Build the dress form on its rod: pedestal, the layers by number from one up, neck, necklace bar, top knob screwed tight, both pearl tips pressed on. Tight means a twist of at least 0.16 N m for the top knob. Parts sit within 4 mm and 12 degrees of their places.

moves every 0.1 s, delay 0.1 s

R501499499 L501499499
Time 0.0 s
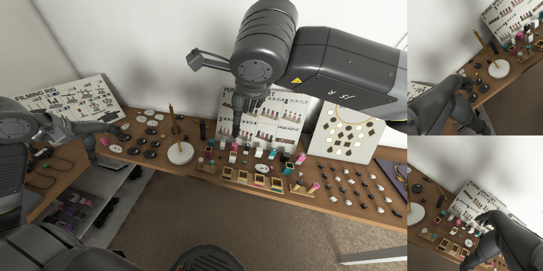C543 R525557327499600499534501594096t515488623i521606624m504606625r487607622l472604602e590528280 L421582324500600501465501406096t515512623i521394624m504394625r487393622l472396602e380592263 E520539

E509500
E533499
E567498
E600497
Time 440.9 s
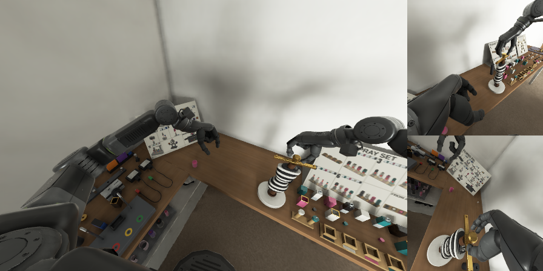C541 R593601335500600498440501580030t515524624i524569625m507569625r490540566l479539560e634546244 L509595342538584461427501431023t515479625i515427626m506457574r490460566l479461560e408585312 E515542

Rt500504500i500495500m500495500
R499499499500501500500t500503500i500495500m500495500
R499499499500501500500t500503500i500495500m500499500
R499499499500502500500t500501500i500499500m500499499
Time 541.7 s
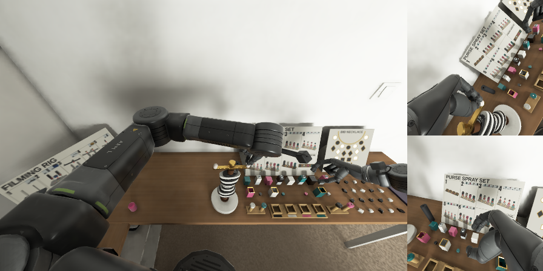C540 R629631334442581500502501600041t514519624i524575625m506574625r490541566l478540559e633568240 L545603331488599500462496408000t515456623i525451625m506449625r490459561l479460555e465558329 E515542

L499492499500500498500
L498487499500500495500t501494498i498502499
L493481500501500492500t501492498i498503499m500503499e486493503
L487478501501500490500t501491497m500504498r499500499l500500499
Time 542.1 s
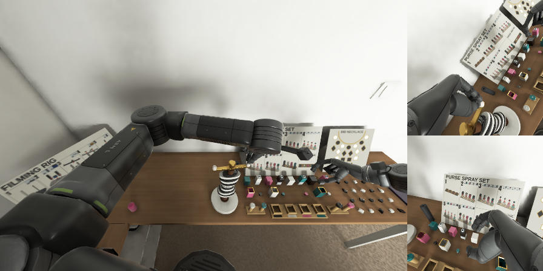C541 R629631334442581500502501600041t514519624i524575625m506574625r490541566l478540559e633568239 L544597331495600501461499408000t515456624i524450626m506449625r490459561l479460555e462557329 E515541

L486482501501500492500t501491497i498505498r499499498l500499498
L492490501
L498497500500500499500t502490496i498506497m500505497
Lt502488495i498507497m499506497r500500499l500500499
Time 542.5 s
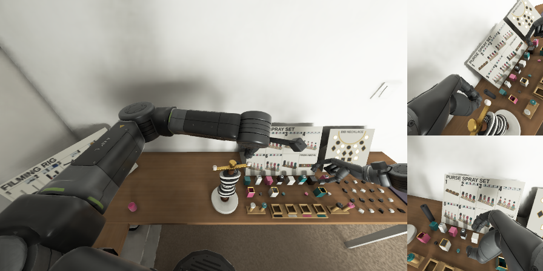C541 R629631334442581500502501600041t514519624i524575625m506574625r490541566l478540559e634568240 L542594332500600501461501408000t515456624i524450625m506449625r490458559l478459554e457555330 E515542

Lt502487495i498508497m499506497r500500499
L498499499t502486494m499507497r500499499
Lt502485493i497509496m500507496r500499499l501500499
Lt502484493r500499498
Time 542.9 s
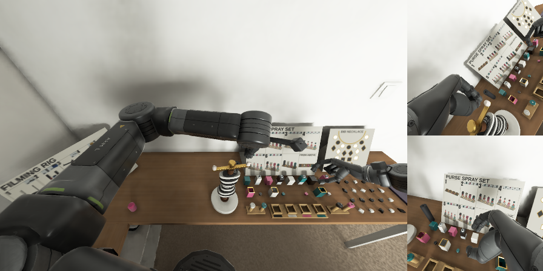C541 R629631334442581500502501600041t514519624i524575625m506574625r490541566l478540559e633568240 L542594331500600501461501408000t515455623i524450625m506450625r490457558l478459553e457555330 E515542

Li497509496m500507496l500499499
L497498501500501499500t502485493i498508496
L489492506498502496500t501499499i500497500m500496500r500501502l500500501
L477485513496504492500t500521502i502480502m501478502r500501503l501502505
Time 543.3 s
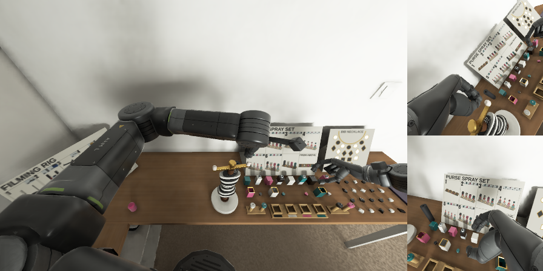C541 R629631334442581500502501600041t514519624i524575625m506574625r490541566l478540559e633568240 L541593332502600500460501408000t515455623i524449625m507448625r490457557l478458552e454556330 E515542

L466478520495505487500t500534502i502468501m501469501r500501505l501503505
L460475524493507485500t500533501i501473499m499474500r500502507l501502505
L458474526492508484500i498484498m499485499l500501504e434506488
L457473527492508484500l500500502
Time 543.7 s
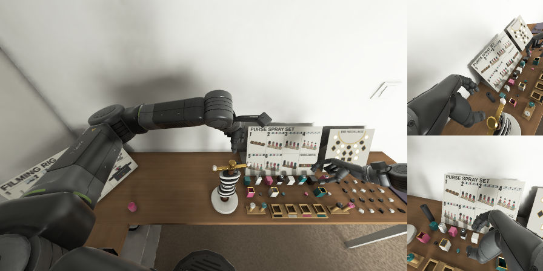C541 R629631334442581500502501600041t514519624i524575625m506574625r490541566l478540559e634568239 L526584342523597489451501413058t515490624i524417625m506416625r490460565l479461559e430559328 E515542

L458473527492507484500r500500502
L458473528491507485500r500500501
L458472527490508485500
L460473524490507486500
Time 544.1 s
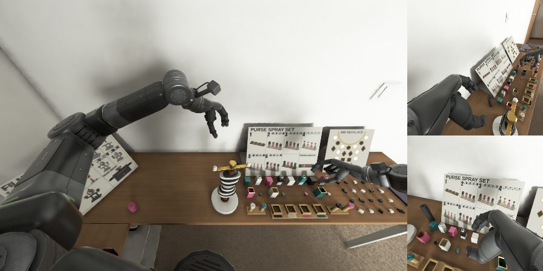C541 R630632334442581500502501600041t514519624i524575625m506574625r490541566l478540559e634568240 L510573353540588474443502418061t515491624i524416625m507415625r490460566l478461559e411561321 E515542

L468479519492506489500
L478485513495504492500
L489493506
L496497501
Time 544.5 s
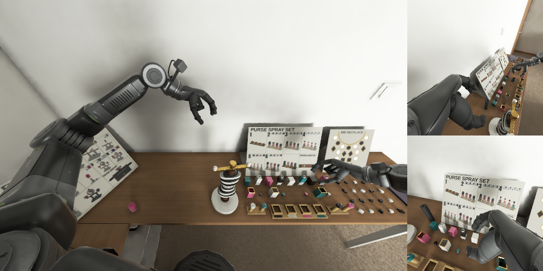C541 R630632334442581500502501600041t514519624i524575625m506574625r490541566l478540559e634568240 L503568358547582467439502420061t515491624i524416625m507415625r490460566l478461559e406562318 E515542

hold
hold
hold
hold
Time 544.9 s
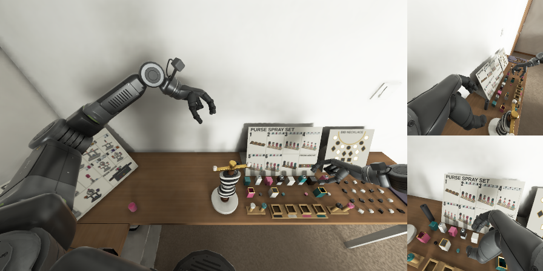C541 R630632334442581500502501600041t514519624i524575625m506574625r490541566l478540559e634568240 L503568358547582467439502420061t515491624i524416625m507415625r490460566l478461559e406562318 E515542

hold
hold
hold
hold
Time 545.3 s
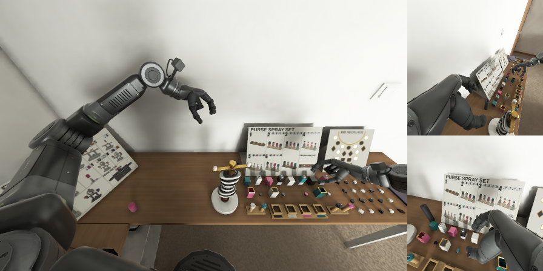C541 R630632334442581500502501600041t514519624i524575625m506574625r490541566l478540559e634568240 L503568358547582467439502420061t515491624i524416625m507415625r490460566l478461559e406562318 E515542

hold
hold
hold
hold
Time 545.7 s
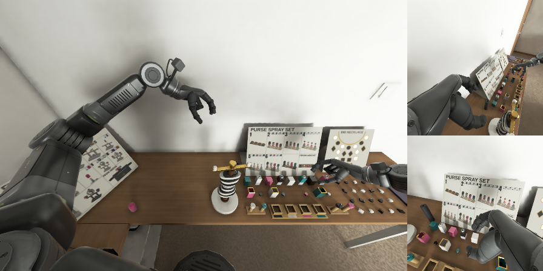C541 R630632334442581500502501600041t514519624i524575625m506574625r490541566l478540559e634568240 L503568358547582467439502420061t515491624i524416625m507415625r490460566l478461559e406562318 E515542

done
